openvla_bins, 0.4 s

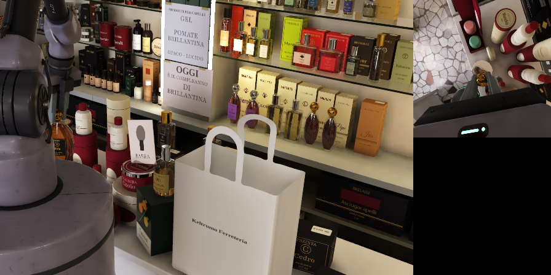R -428 -61 1431, -21 84 50, 65 -26 71, 25. Camera 780, 5 -92 -38

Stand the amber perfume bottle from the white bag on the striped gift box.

120 147 136 129 125 126 0
